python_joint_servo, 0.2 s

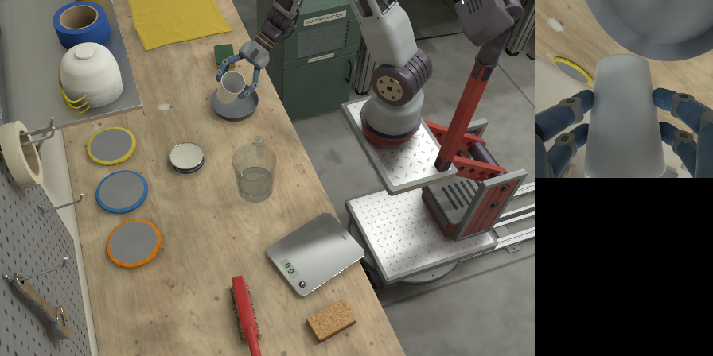R joints 57 31 132 88 52 79, 633 -265 131, 75 29 -60, -61 67 -43, 51, tips 18 -33 146, 18 33 146, -18 39 147, -18 -39 146. Torso joints 505. Camera 914 902 1318, -19 -55 -81, -95 32 0
arm.servo_j([1.001, 0.537, 2.305, 1.540, 0.901, 1.379])
arm.gripper.move(0.051)
arm.move_thumb(0.018, -0.033, 0.146)
arm.move_index(0.018, 0.033, 0.146)
arm.move_middle(-0.018, 0.039, 0.147)
arm.move_ring(-0.018, -0.039, 0.146)
torso.move(0.505)

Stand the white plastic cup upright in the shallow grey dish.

arm.servo_j([1.054, 0.584, 2.268, 1.504, 0.954, 1.634])
arm.gripper.move(0.036)
arm.move_thumb(0.018, -0.023, 0.144)
arm.move_index(0.018, 0.019, 0.143)
arm.move_middle(-0.018, 0.024, 0.145)
arm.move_ring(-0.018, -0.024, 0.145)
